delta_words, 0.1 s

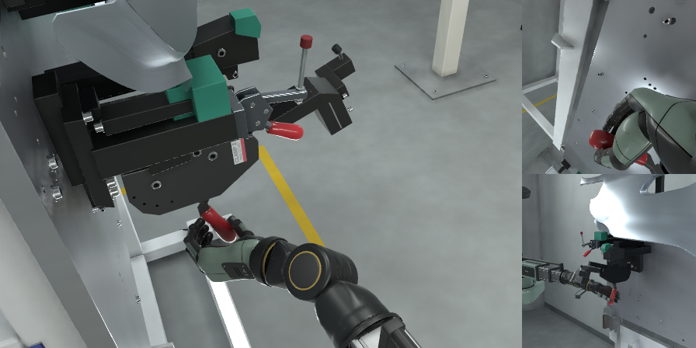R -125 621 566, -26 16 95, -91 30 -30, 27, tips 17 23 125, 21 66 125, 4 65 125, -13 63 122. Camera 1701, -6 67 74, 100 9 0

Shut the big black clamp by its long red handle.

R left 7 down 2 near 3 tipaway 0 close 16t498536487i500500499m500501500r500499500
